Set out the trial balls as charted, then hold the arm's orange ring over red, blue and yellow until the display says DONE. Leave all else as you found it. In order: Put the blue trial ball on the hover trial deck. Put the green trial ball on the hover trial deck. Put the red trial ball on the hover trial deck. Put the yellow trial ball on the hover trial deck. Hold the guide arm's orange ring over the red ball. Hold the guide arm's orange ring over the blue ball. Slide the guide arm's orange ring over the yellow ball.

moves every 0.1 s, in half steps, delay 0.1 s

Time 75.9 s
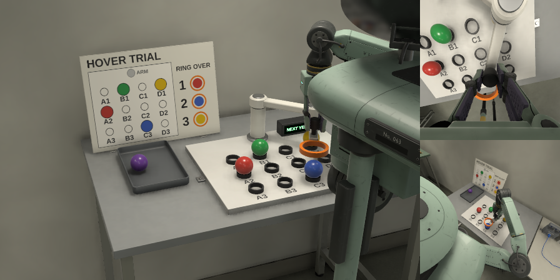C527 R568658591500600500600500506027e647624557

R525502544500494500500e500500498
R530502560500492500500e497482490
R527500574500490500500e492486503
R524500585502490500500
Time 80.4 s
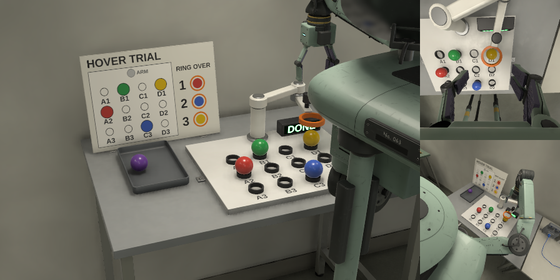C527 R571634620500600500596500529085e632612566

done
